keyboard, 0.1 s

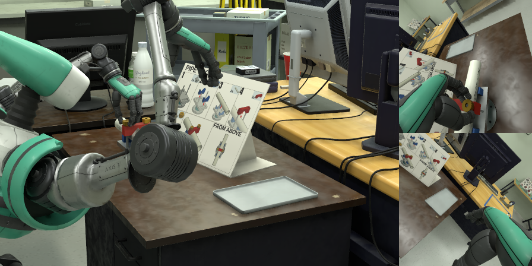R -27 315 1404, 0 100 0, 77 0 64, 96, tips 15 -12 123, 21 106 124, 4 106 125, -13 107 122, -28 104 102. L -221 556 1959, 0 100 0, -88 0 48, 21, tips 15 -28 125, 24 -64 125, 7 -64 126, -10 -40 66, -22 -39 60. Base. Camera 700, 0 29 96, 100 0 0

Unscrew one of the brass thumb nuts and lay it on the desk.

L> q5 x16 thumb 1 -8 -3 index 0 3 -1 middle 0 2 -2 ring 0 0 -1 little 0 0 -1
